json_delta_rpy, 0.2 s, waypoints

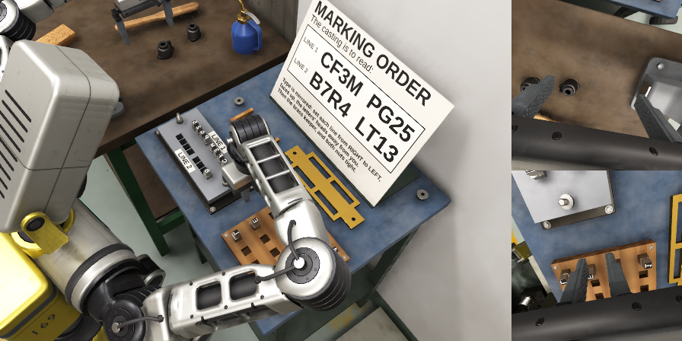R 386 -152 71, 0 0 -100, 97 -24 0, 25. L 518 323 164, 0 0 -100, -97 23 0, 110. Base. Camera 52 -487 912, 38 37 -85, 67 -74 -2

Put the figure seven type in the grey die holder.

{"right": {"position": {"x": 4.3, "y": -46.2, "z": -2.0}, "rotation": {"roll": -0.2, "pitch": 0.0, "yaw": 0.0}}, "left": {"position": {"x": -0.1, "y": 0.0, "z": -0.1}}, "base": {"forward": -0.2, "left": -0.1, "turn_left": 0.0}}
